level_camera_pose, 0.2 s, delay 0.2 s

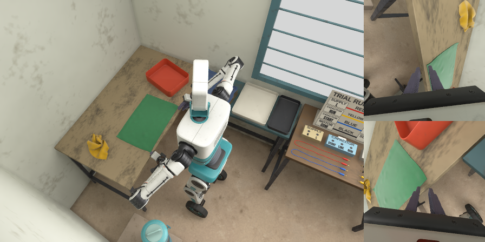R -79 1763 1186, -58 81 -1, 81 57 15, 28. L -273 1763 798, -41 71 57, -66 -67 35, 28. Base. Camera 2596, -4 85 52, 100 4 0
R480941546442581499581557515028 L432941450459571557434433535028 B500500500

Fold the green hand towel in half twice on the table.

R481939547441581502575554537032
